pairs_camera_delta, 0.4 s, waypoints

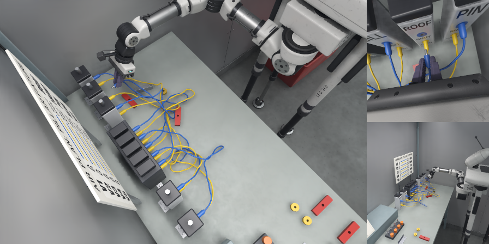R -271 -163 993, -36 63 69, -62 -71 32, 13. Base. Camera 1846, -3 -39 -92

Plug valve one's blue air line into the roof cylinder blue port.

position x=-13 y=+11 z=-4 rotation rx=+0.1 ry=-0.3 rz=-0.2 grip=-12 | base forward=+0 left=+0 turn_left=+0.0
